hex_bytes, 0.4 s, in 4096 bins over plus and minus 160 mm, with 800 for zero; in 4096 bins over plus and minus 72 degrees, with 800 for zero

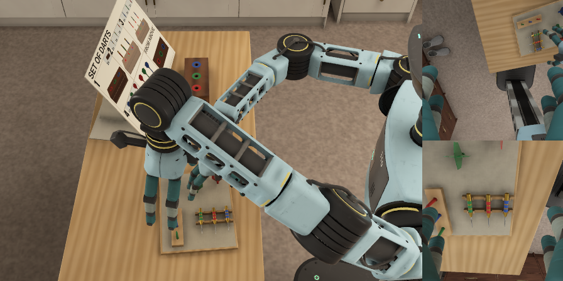R 3 1071 716, 1 99 -10, 100 0 9, 112, tips 19 -66 131, 19 66 131, -19 66 131, -19 -66 131. L -74 729 489, 0 100 0, 23 0 97, 112, tips 19 66 131, 19 -66 131, -19 -66 131, -19 66 131. Base. Camera 1194, -1 78 63, 100 1 0

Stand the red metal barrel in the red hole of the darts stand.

8127FE8718008008002D58008A2801800761800800767800800899800800800800800800800000800800800800800800800800800800800800800800800
